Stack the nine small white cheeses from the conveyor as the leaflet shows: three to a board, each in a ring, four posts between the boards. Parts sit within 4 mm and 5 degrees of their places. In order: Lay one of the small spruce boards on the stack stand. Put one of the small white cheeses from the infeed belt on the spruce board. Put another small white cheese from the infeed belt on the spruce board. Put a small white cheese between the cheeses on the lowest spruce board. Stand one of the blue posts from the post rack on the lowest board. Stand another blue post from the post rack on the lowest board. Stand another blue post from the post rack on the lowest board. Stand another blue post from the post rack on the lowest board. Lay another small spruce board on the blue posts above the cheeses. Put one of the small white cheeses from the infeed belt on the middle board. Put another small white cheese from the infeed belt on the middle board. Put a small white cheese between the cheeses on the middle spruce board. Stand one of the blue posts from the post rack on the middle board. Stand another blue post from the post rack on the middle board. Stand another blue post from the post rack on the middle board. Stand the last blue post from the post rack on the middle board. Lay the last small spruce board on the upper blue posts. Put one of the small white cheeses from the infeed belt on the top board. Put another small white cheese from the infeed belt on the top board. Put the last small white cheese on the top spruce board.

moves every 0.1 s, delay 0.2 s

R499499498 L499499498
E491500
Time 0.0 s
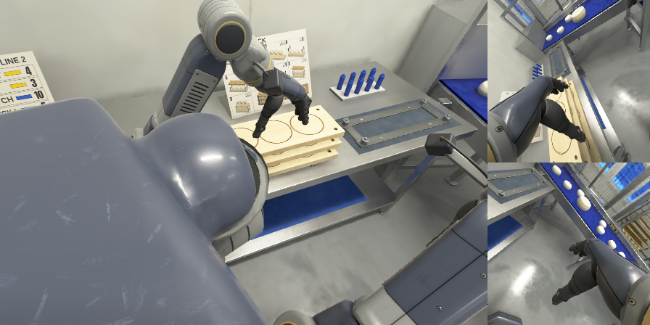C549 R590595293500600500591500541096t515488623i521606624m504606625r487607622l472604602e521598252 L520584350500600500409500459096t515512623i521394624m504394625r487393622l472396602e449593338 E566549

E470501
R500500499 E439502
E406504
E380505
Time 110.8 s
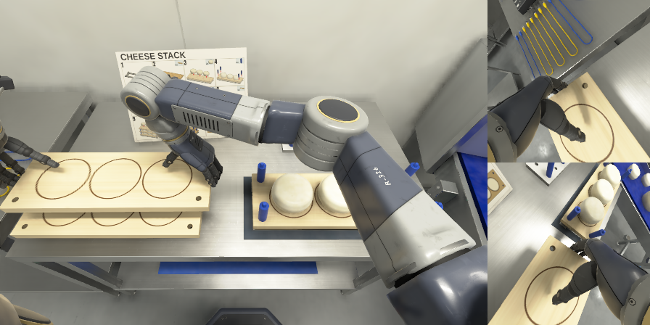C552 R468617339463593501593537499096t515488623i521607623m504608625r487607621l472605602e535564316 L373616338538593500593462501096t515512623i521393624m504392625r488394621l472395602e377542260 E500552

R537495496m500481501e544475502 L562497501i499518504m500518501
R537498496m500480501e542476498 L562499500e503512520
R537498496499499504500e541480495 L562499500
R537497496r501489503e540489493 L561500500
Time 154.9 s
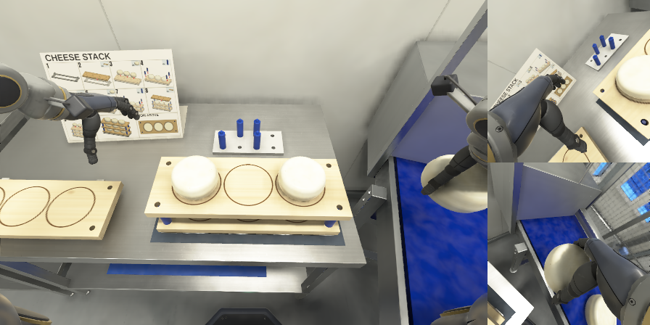C551 R597594313497600499595503530096t515488623i521611620m504610623r488606622l472606601e625543245 L428596345500600499469499405096t515525616i521381616m504381617r488380613l472385594e373556258 E500552

R463498513500483500500e496504532
R463498513501483501500e494506531
R462498512501483501500e492505531
R461498510500483500500e490507534
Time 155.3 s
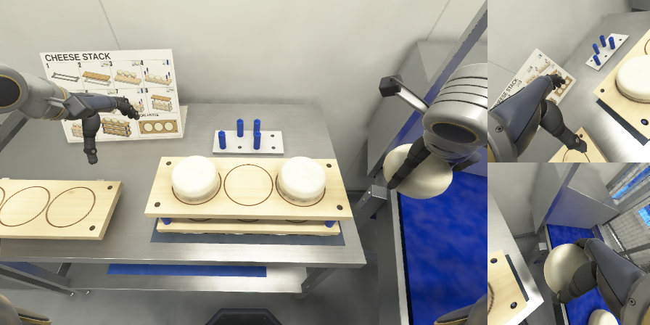C551 R581594320498600498584503554096t515488623i521611620m504609623r488606622l472606601e624545260 L428596344500600499469499405096t515525616i521381616m504381617r488380613l472385594e373556258 E500552

R461497509500483500500e488508534
R461498508500482500500e487502530
R461498506500482500500
R461498505500483500500
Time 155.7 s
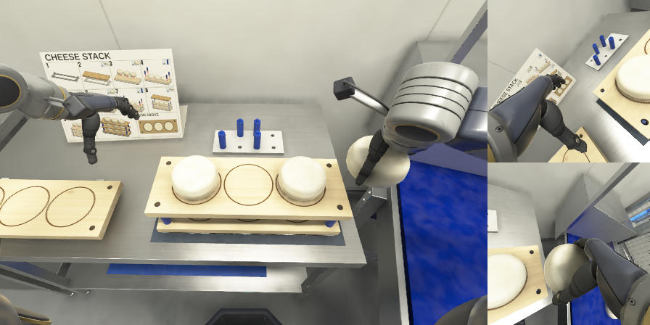C552 R563594325498600497566504575096t515488623i521611620m504609623r488606622l472606601e619548274 L428596344500600499469499405096t515525616i521381616m504381617r488380613l472385594e373556257 E500552

R461498505501483500500
R460498504501483501500e480498525
R459498503500483501500e480497524
R460498502500483500500e480497523
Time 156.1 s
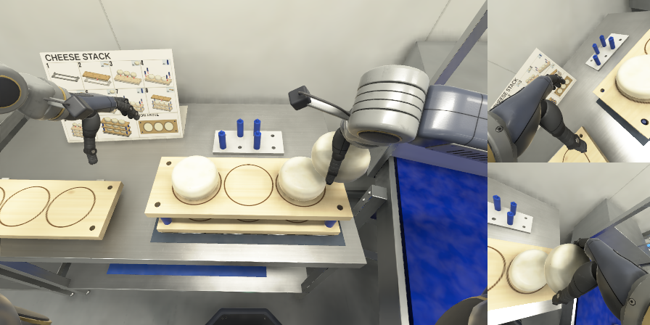C551 R546594328499600497544503590096t515488623i521611620m504609623r488606622l472606601e612547287 L428596344500600499469499405096t515525616i521381616m504381617r488380613l472385594e373556257 E500552

R461498501500483500500e479501522
R462499501500483501500e480502519
R465501501501483501500t500529505i499484505m500487502r500496501e482504516
R469503501501483500500e485504513
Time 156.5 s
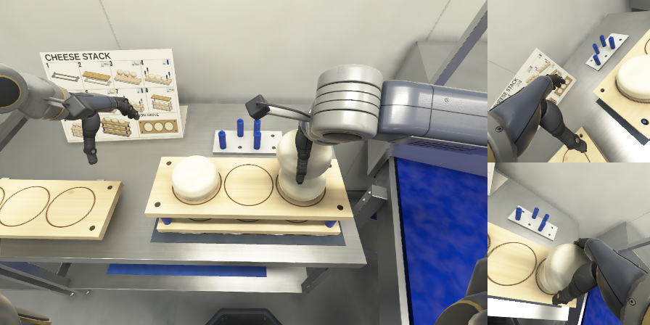C552 R528594329500600496518504598096t515488623i521611620m504609623r488606622l472606601e603546298 L428596344500600499469499405096t515525616i521381616m504381617r488380613l472385594e373556257 E500552

R472505501500482500500
R474507501500483500500e490514510
R473515501501488501500
R472523501501493501500
